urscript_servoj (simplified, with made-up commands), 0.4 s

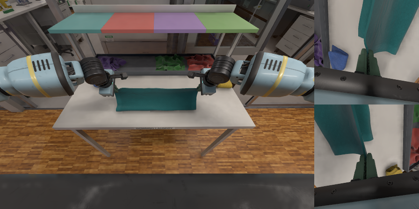R joints 114 43 -101 99 62 -65 -26, 611 -225 923, 48 0 -88, 88 0 48, 2. L joints 115 43 -103 101 63 -65 -24, 602 217 923, 47 0 -88, -88 0 -47, 3. Torso joints 434. Base. Head 0 52. Camera 174 0 1339, 62 0 -78, 0 -100 0
right: servoj([1.9846, 0.7525, -1.7619, 1.7289, 1.0902, -1.1358, -0.4464])
right: rq_move(249)
left: servoj([2.0076, 0.7476, -1.7913, 1.7581, 1.0992, -1.1328, -0.4190])
left: rq_move(249)
set_torso([0.434])
set_base([0.000, 0.000, 0.0000])
set_head([-0.0012, 0.8992])

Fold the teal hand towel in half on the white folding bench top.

right: servoj([2.0678, 0.7634, -1.7611, 1.7483, 1.1813, -1.1834, -0.4770])
right: rq_move(253)
left: servoj([2.0950, 0.7489, -1.7978, 1.7642, 1.1953, -1.1716, -0.4523])
left: rq_move(254)
set_torso([0.432])
set_head([-0.0005, 0.8976])
